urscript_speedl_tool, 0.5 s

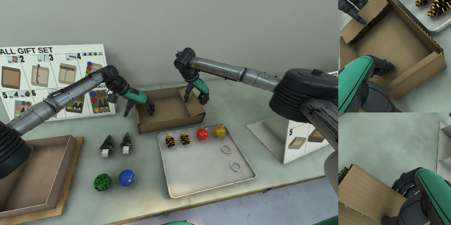R 128 422 499, -16 99 -3, 96 16 23, 46, tips 15 14 125, 21 76 125, 4 75 125, -12 76 122, -27 78 109. L -122 460 436, -10 100 -1, -97 -9 -24, 96, tips 15 12 123, 21 -105 125, 4 -107 125, -12 -107 122, -28 -104 102. Base. Head -14 38. Camera 482, 2 72 70, 100 -3 0

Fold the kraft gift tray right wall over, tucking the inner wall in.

speedl(in_tool([0.002, 0.004, 0.011, -0.03, -0.02, -0.02]), a=5) # right
rq_move(141) # right
set_thumb([-0.001, 0.009, 0.000]) # right
set_index([0.000, 0.000, 0.000]) # right
set_middle([0.000, 0.000, 0.000]) # right
set_ring([0.000, 0.000, 0.000]) # right
set_little([0.000, 0.000, 0.000]) # right
speedl(in_tool([0.000, 0.000, 0.000, 0.00, 0.00, 0.00]), a=5) # left
rq_move(0) # left
set_thumb([0.000, 0.000, 0.000]) # left
set_index([0.000, 0.000, 0.000]) # left
set_middle([0.000, 0.000, 0.000]) # left
set_ring([0.000, 0.000, 0.000]) # left
set_little([0.000, 0.000, 0.000]) # left
set_base([0.000, 0.000, 0.000])
set_head([0.00, 0.00])
